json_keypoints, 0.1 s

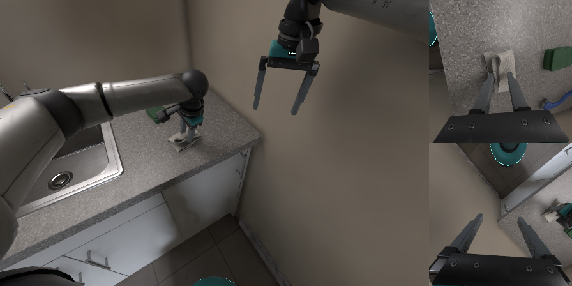R 461 -40 1121, 0 0 -100, 0 100 0, 80. L 478 217 950, 19 27 -94, 56 76 33, 30. Camera 88 19 1361, 67 16 -73, 24 -97 0
{"right": {"points": [460.8, -40.2, 1241.1, 460.8, -90.2, 1121.1, 460.8, 9.8, 1121.1]}, "left": {"points": [455.9, 184.1, 1062.9, 492.1, 235.8, 957.8, 464.5, 198.0, 941.4]}}

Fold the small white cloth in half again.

{"right": {"points": [460.8, -40.4, 1241.2, 460.8, -90.4, 1121.2, 460.9, 9.6, 1121.2]}, "left": {"points": [448.8, 173.7, 1074.6, 480.7, 219.5, 965.5, 452.5, 180.8, 952.3]}}
